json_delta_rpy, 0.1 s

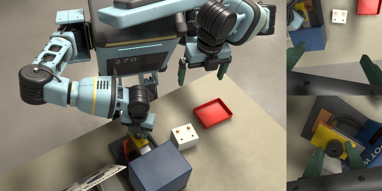R 439 -64 173, 0 0 -100, 45 90 0, 42. L 460 117 467, 0 0 -100, 0 100 0, 110. Base. Camera 966 -173 1091, -60 14 -79, 21 98 2

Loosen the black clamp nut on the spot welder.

{"right": {"rotation": {"roll": 0.0, "pitch": -0.1, "yaw": -11.5}}}
